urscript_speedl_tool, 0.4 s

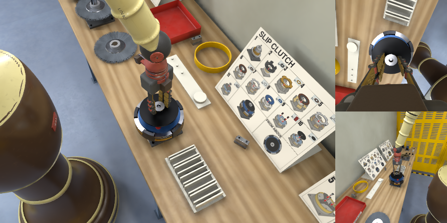R -34 809 542, 0 100 2, -70 1 -71, 40. Base. Camera 962, 0 84 54, 100 0 0

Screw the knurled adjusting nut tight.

speedl(in_tool([0.000, 0.000, 0.000, 0.02, 0.02, 1.50]), a=5)
rq_move(195)
set_base([0.000, 0.000, 0.000])
